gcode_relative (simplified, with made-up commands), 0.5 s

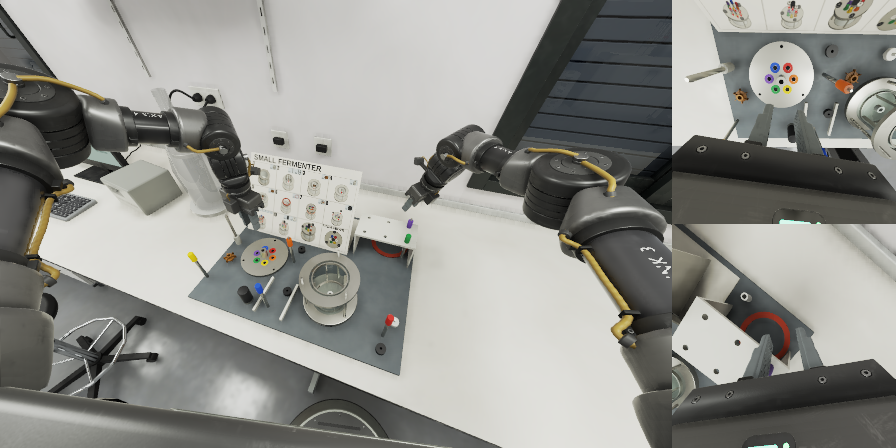R 748 -189 164, 27 21 -94, 62 -78 0, 34. L 574 311 198, 0 0 -100, -42 -91 0, 30. Base. Camera 131 9 682, 69 7 -72, 10 -99 0

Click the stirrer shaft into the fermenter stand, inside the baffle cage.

T2 G91 G1 X51.5 Y99.6 Z1.1
